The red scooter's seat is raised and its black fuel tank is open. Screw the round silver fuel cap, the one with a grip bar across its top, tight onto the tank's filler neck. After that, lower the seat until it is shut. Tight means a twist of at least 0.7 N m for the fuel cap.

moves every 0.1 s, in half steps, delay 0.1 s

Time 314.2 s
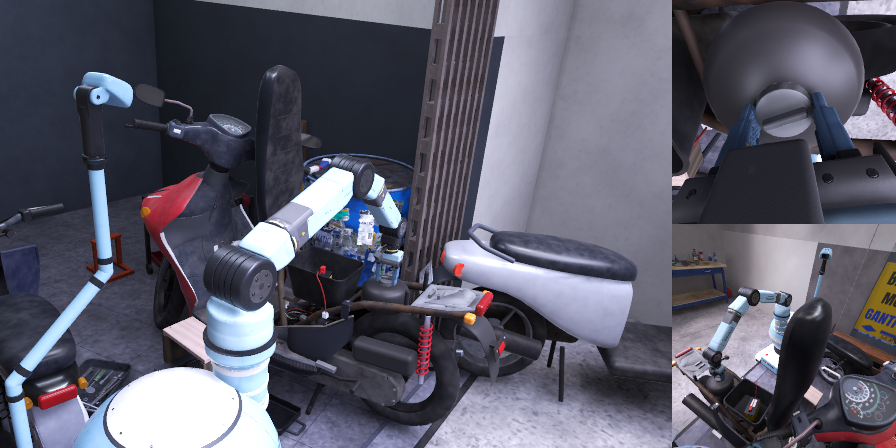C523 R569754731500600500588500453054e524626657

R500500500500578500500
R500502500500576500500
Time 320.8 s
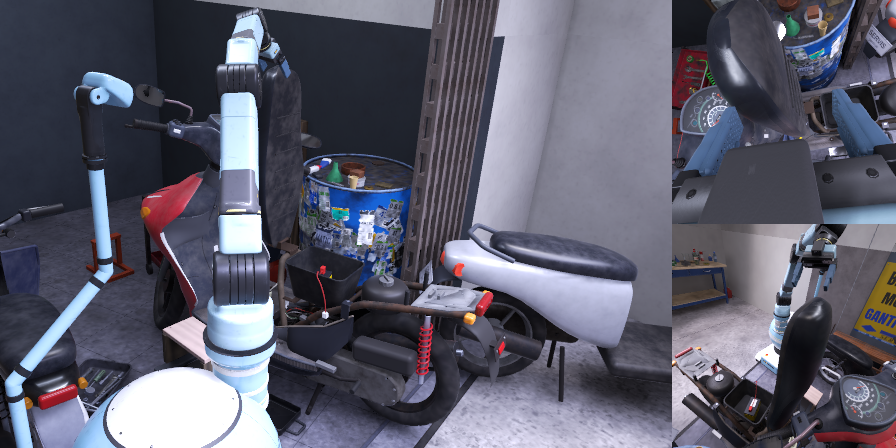C523 R453571772528572564586511450094e445562630

R463490524
R480494511
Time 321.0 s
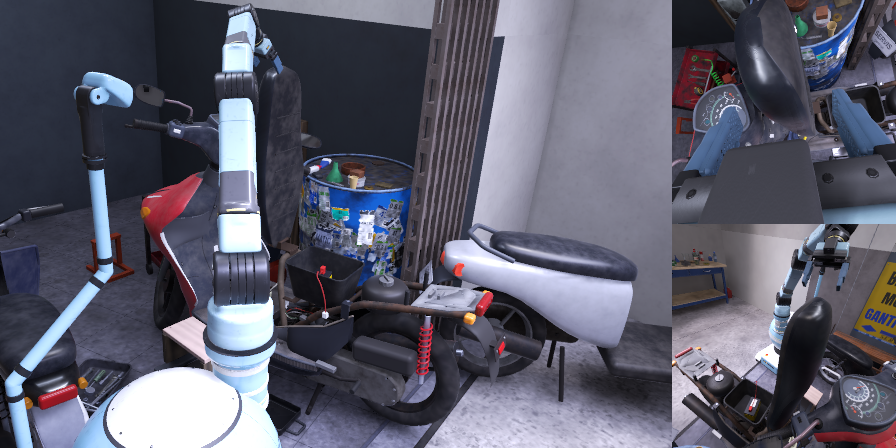C523 R447569777528572564586511450094e443569637

hold
R500496500
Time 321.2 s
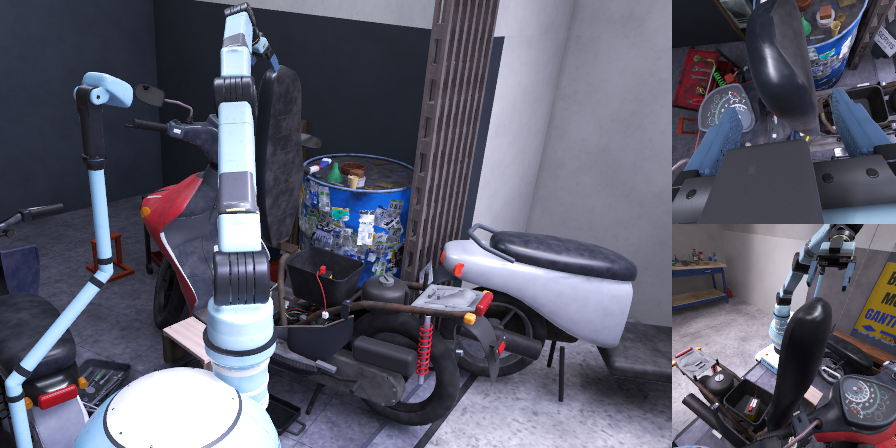C523 R444569778528572564586511450094e441572640

hold
hold
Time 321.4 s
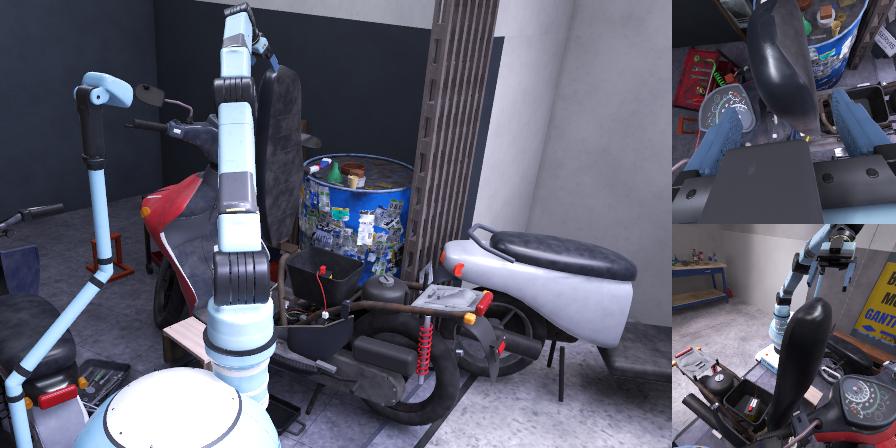C523 R445568778528571564586511450094e441572640

R501502504499500498500
R504508509
